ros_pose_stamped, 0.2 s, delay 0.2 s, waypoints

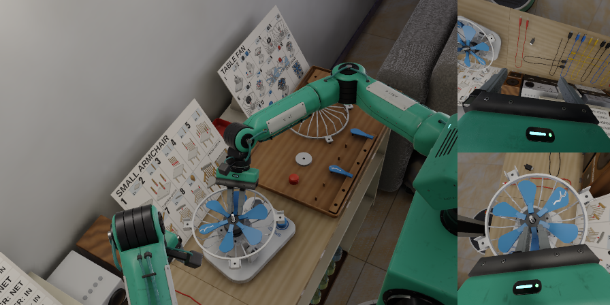R 579 -5 190, -14 56 -81, 97 25 0, 18. L 537 335 428, 0 0 -100, 0 100 0, 110. Base. Camera 140 598 1322, 37 -53 -76, -87 -47 -10
right_pose: {position: {x: 0.5792, y: -0.0050, z: 0.1900}, orientation: {x: -0.582, y: -0.754, z: -0.188, w: 0.240}}
right_gripper: {position: 0.0179}
left_pose: {position: {x: 0.5369, y: 0.3349, z: 0.4282}, orientation: {x: 0.000, y: -1.000, z: 0.001, w: 0.001}}
left_gripper: {position: 0.1100}
base: {forward: 0.0000, left: 0.0000, turn_left: 0.000}

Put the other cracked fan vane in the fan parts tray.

right_pose: {position: {x: 0.5794, y: -0.0054, z: 0.2011}, orientation: {x: -0.582, y: -0.755, z: -0.186, w: 0.238}}
left_pose: {position: {x: 0.5368, y: 0.3352, z: 0.4281}, orientation: {x: 0.000, y: -1.000, z: 0.000, w: 0.001}}
base: {forward: 0.0003, left: 0.0008, turn_left: -0.001}
